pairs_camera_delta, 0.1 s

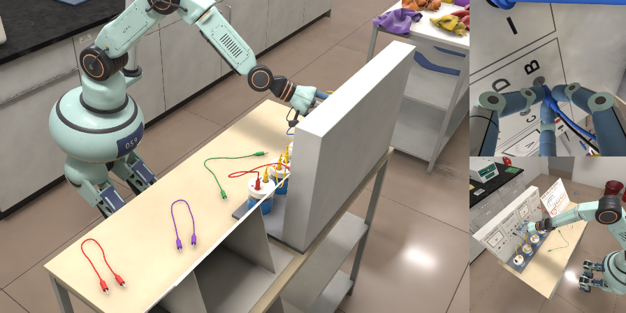R 298 -116 1411, 90 43 9, -5 -9 99, 10, tips 0 -13 145, 12 7 145, -11 6 145. Base. Camera 984, 2 -79 -61

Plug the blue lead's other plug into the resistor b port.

position x=+2 y=+0 z=+0 grip=-10 thumb thumb_x=+0 thumb_y=+5 thumb_z=-2 index index_x=-9 index_y=-5 index_z=-5 middle middle_x=+9 middle_y=-5 middle_z=-5 | base forward=+0 left=+0 turn_left=+0.0
